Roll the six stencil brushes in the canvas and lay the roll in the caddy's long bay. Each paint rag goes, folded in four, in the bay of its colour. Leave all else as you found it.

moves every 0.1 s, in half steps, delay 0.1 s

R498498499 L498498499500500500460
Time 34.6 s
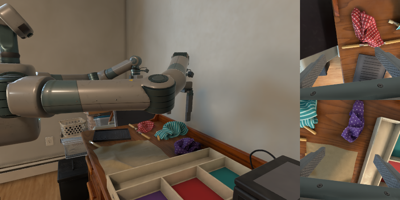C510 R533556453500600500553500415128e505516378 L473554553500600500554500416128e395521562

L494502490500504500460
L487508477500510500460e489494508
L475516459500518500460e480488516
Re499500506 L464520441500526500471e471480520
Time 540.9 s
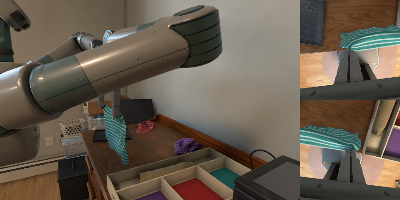C510 R467544410497600504554505416002e521482341 L441545451503600495553495416002e391461522

R524530515 L524528515
R530540521501500498500 L530538521
R538546523 L537546525
R544550528 L543552526
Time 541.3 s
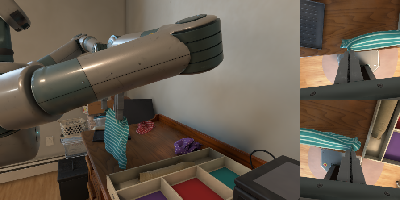C510 R472550413497600504554505416002e523489342 L446550455502600495553495416002e395466523

R546552528e511544504 L545554527
R548556529e509538505 L545554527
R548554529e509540505 L545554527
R548552529e509540505 L546552528
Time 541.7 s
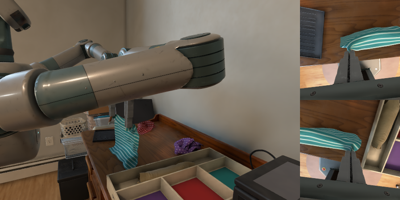C510 R481560419497600504554505416002e525496343 L455560460502600495553495416002e400473525

R548552529 L545552529
R548554529 L545552529
R549552531 L545550531e523534504
R550548534 L546548532
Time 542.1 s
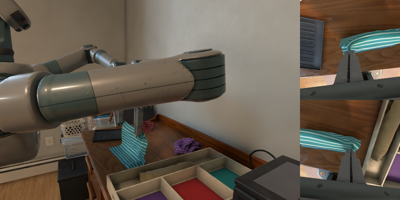C510 R489568424497600504554505416002e526502344 L462569465502600495553495416002e404479526

R552544535 L550544534
R552544535 L553542536
R553542536 L557538538
R555536537 L557536538
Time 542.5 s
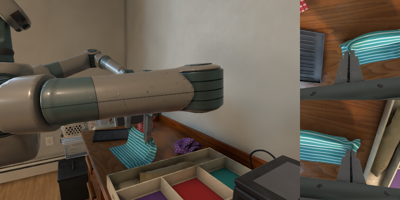C510 R500578431497600504554505416002e526510347 L473579472502600495553495416002e409487526

R559528539 L558532541e530530491
R559524539 L558526541
R555518537 L555518537
R549512531 L551512532
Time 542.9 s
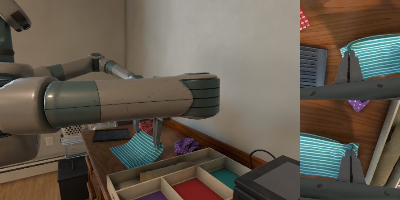C510 R511584438497600504554505416002e526514352 L484585479502600495553495416002e414492525

R539506524e496500523 L539508524
R528504515e498502517 L529504518
R514500508e499502511 L515500510
Re499500506
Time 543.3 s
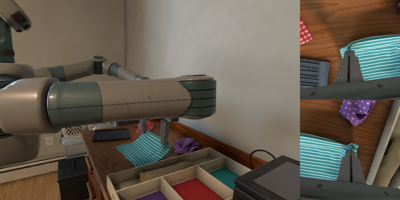C510 R518586443498600505554505416002e526514355 L491586484502600495553495416002e417495524

hold
hold
hold
hold
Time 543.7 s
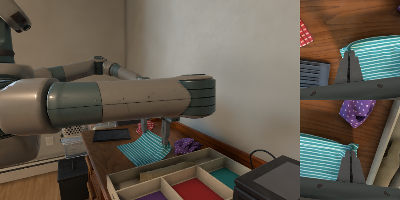C510 R518586443498600505554505416002e526513355 L492586484503600495553495416002e417495524

hold
R490496492 L488496493
R478494486 L475494487
R462494477 L461494476e487486507
R449494472 L448496470
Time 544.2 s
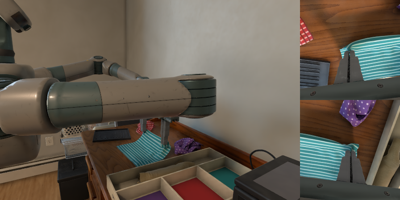C510 R516585441498600505554505416002e526513353 L489586483503600495553495416002e415493525

R439500466499500502500 L438500464
R433508464 L432508461
R431518460 L431518460
R432528458 L434528462e489504508
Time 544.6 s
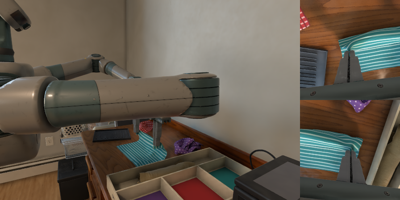C510 R505586435498600505553505416002e526513349 L478587476503600496553495416002e411492527

R435538460 L439538462
R440544465 L442542464
R450546470 L450544470
R459546475 L458544477
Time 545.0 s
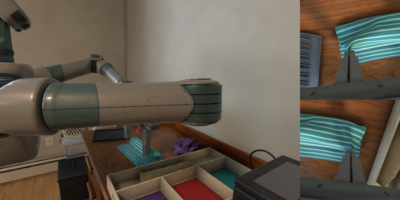C510 R495592429498600505553505416002e527517347 L468593470503600496553495416002e410493528

R471540482 L469538481
R480528487 L480528487
R489516492 L489516492
hold
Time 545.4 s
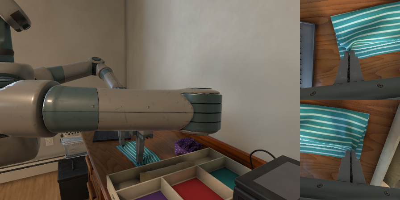C510 R488600425497600505553505416002e527522347 L462600467503600496553495416002e411497528

L496500498
hold
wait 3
R493500496 L492498493
R489500492 L483500489
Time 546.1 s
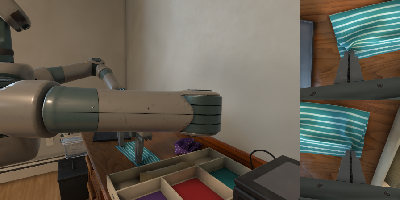C510 R488600425497600505553505416002e527522347 L462601466503600495553495416002e411497528

R488502489 L476502485e505498496
R489504487 L476504485
R491506491 L483506489
R494506494 L492506493
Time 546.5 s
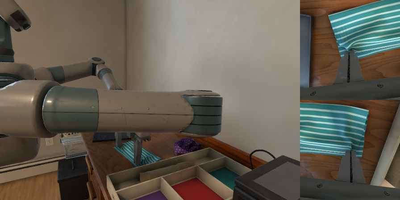C510 R487601424498600505553505416002e527522346 L459601464503600496553495416002e411497528

L497504496
L498502499
hold
hold
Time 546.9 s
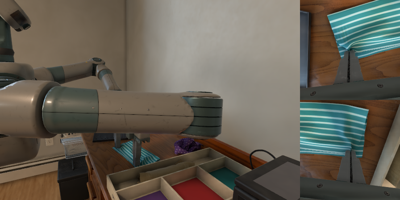C510 R486602423497600505553505416002e527523346 L458602464503600495553495416002e412497528

hold
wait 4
R499498497500500500516 L497500501500500500516
R500498496 L496498503
R501496494 L493496505
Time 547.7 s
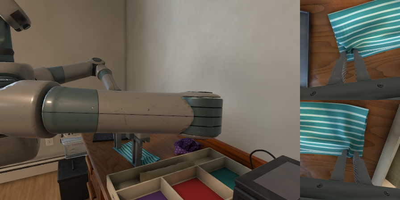C510 R486602423497600504553505416018e527523345 L457602464502600495553495416018e411498528

R502496492 L492494507
R502496492 L493496508
R502498492
L496498503
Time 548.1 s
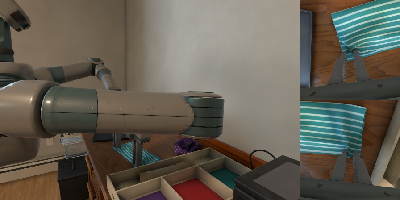C510 R487601422497600505554505416018e527523344 L457602465503600495553495416018e410497529

hold
hold
R498498499
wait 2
R503486495501500498512 L496482503500500500512
R506472489 L492462510
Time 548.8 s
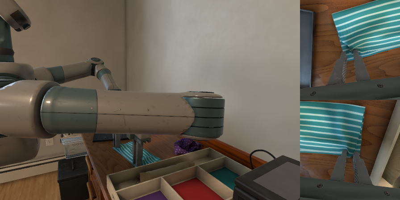C510 R487601421497600504554505416018e527522343 L456602465502600495553495416018e409497530

R507452488 L489444521
R505440491 L485436531
R505434498 L486432542e444462515
R509434505e497454501 L486434551e440464515
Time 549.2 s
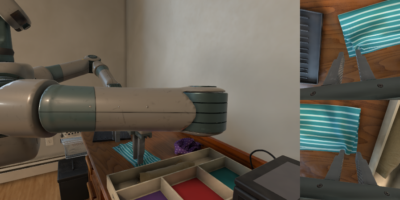C510 R488594420498600505554505416030e527518341 L455593469503600495553495416030e403492532

R515434510 L492436561
R517434514 L496440566
R516442516 L499450561
R514456512 L499462547
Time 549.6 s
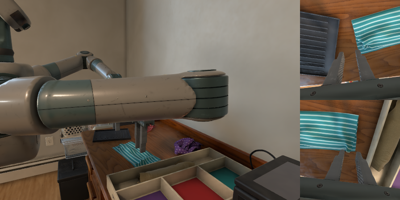C510 R491582421498600505554505416030e527510341 L453581479503600495553494416030e391486535

R508474507 L499480527
R504488502
hold
hold
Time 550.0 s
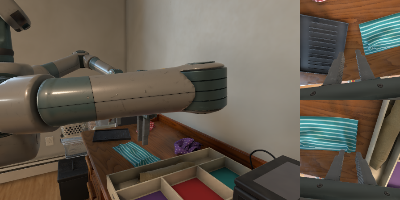C510 R493576423498600505554505416030e526507341 L453577486502600495553494416030e385486536

hold
B500496500
B500484500
R500500496 B500469500
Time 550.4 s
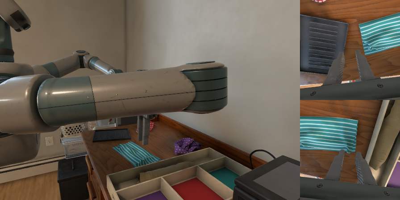C510 R493576423498600504554505416030e528507339 L454577485503600495553494416030e387486534

B500456500
B500449500
B500450501
B500458501
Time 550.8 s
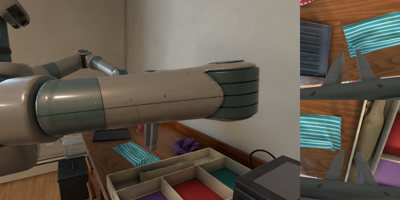C510 R504576405498600505554505416030e539507321 L465577468502600496553495416030e398485516

B500471500
L494500506 B500487500
hold
hold
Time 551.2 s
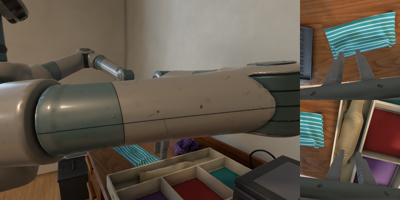C510 R510576396498600505554506416030e543507315 L470577459502600496554495416030e402486510

hold
hold
hold
hold
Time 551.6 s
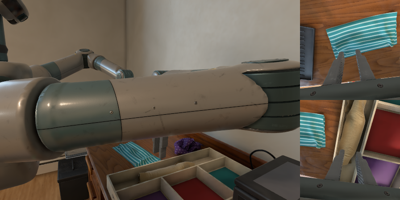C510 R509576397498600505554505416030e543507316 L470577460502600495554495416030e402486510

hold
hold
R500498500500506500517 L499500497500500500516
R502496501500514500500 L498500495
